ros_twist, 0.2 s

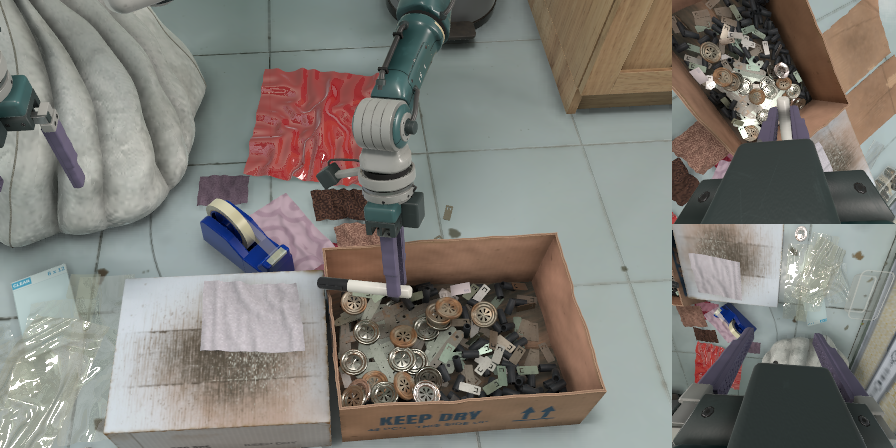R 330 -130 398, 0 0 -100, 0 -100 0, 80. L 381 284 200, 43 9 -90, 84 -41 37, 15. Camera 799 181 986, -55 3 -84, 6 100 -1

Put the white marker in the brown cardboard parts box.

right_twist: {linear: {x: 0.000, y: 0.000, z: 0.000}, angular: {x: 0.00, y: 0.00, z: 0.00}}
right_gripper: {position: 0.080}
left_twist: {linear: {x: -0.026, y: 0.119, z: -0.141}, angular: {x: 0.26, y: 0.00, z: -0.27}}
left_gripper: {position: 0.013}
